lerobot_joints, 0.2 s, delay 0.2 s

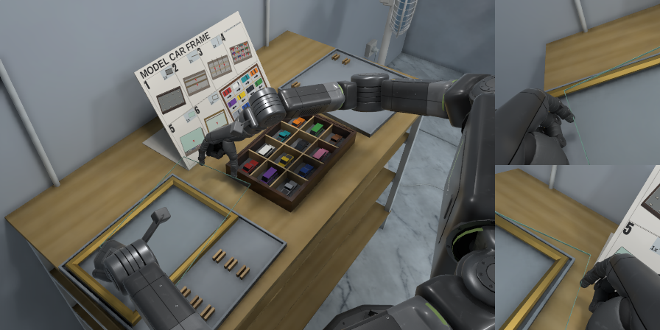R joints 65 28 -62 90 40 -70 67, 601 -74 80, 3 30 -95, 99 -10 0, 55, tips 10 -1 124, 12 94 125, 6 44 72, -10 40 65, -22 39 59. L joints 86 48 -92 76 86 -41 29, 633 252 79, -3 -30 -95, -100 9 0, 54, tips 10 0 124, 12 -95 125, 6 -44 73, -10 -40 65, -21 -39 58. Torso joints 265. Base. Camera 206 600 868, 29 -64 -71, -92 -40 -1
{"right_j1.pos": 64.9, "right_j2.pos": 28.4, "right_j3.pos": -62.2, "right_j4.pos": 90.2, "right_j5.pos": 40.0, "right_j6.pos": -69.6, "right_j7.pos": 66.7, "right_grip.pos": 57, "right_thumb_x.pos": 9.5, "right_thumb_y.pos": -1.2, "right_thumb_z.pos": 124.5, "right_index_x.pos": 12.0, "right_index_y.pos": 94.1, "right_index_z.pos": 125.0, "right_middle_x.pos": 6.4, "right_middle_y.pos": 43.8, "right_middle_z.pos": 72.3, "right_ring_x.pos": -10.2, "right_ring_y.pos": 40.1, "right_ring_z.pos": 64.8, "right_little_x.pos": -21.7, "right_little_y.pos": 38.8, "right_little_z.pos": 58.6, "left_j1.pos": 85.7, "left_j2.pos": 48.3, "left_j3.pos": -91.8, "left_j4.pos": 75.5, "left_j5.pos": 86.3, "left_j6.pos": -40.7, "left_j7.pos": 28.7, "left_grip.pos": 56, "left_thumb_x.pos": 9.7, "left_thumb_y.pos": -0.1, "left_thumb_z.pos": 124.3, "left_index_x.pos": 11.7, "left_index_y.pos": -94.7, "left_index_z.pos": 125.1, "left_middle_x.pos": 6.1, "left_middle_y.pos": -43.8, "left_middle_z.pos": 72.5, "left_ring_x.pos": -9.8, "left_ring_y.pos": -40.1, "left_ring_z.pos": 64.6, "left_little_x.pos": -21.3, "left_little_y.pos": -39.1, "left_little_z.pos": 58.2, "t1.pos": 264.9, "forward.pos": 0.0, "left.pos": 0.0, "turn_left.pos": 0.0}

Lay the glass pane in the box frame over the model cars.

{"right_j1.pos": 59.3, "right_j2.pos": 43.2, "right_j3.pos": -58.1, "right_j4.pos": 104.4, "right_j5.pos": 42.7, "right_j6.pos": -70.2, "right_j7.pos": 68.0, "right_grip.pos": 57, "right_thumb_x.pos": 15.4, "right_thumb_y.pos": -1.6, "right_thumb_z.pos": 124.4, "right_index_x.pos": 15.6, "right_index_y.pos": 93.4, "right_index_z.pos": 125.5, "right_middle_x.pos": 6.4, "right_middle_y.pos": 43.8, "right_middle_z.pos": 72.2, "right_ring_x.pos": -10.3, "right_ring_y.pos": 40.1, "right_ring_z.pos": 64.7, "right_little_x.pos": -20.8, "right_little_y.pos": 38.6, "right_little_z.pos": 59.0, "left_j1.pos": 86.3, "left_j2.pos": 44.5, "left_j3.pos": -93.2, "left_j4.pos": 87.2, "left_j5.pos": 72.9, "left_j6.pos": -42.3, "left_j7.pos": 47.6, "left_grip.pos": 55, "left_thumb_x.pos": 15.0, "left_thumb_y.pos": -0.4, "left_thumb_z.pos": 124.7, "left_index_x.pos": 15.0, "left_index_y.pos": -92.4, "left_index_z.pos": 125.2, "left_middle_x.pos": 6.1, "left_middle_y.pos": -43.3, "left_middle_z.pos": 73.3, "left_ring_x.pos": -9.9, "left_ring_y.pos": -40.2, "left_ring_z.pos": 65.1, "left_little_x.pos": -20.7, "left_little_y.pos": -39.1, "left_little_z.pos": 58.8, "t1.pos": 264.8, "forward.pos": 0.0, "left.pos": 0.0, "turn_left.pos": 0.0}
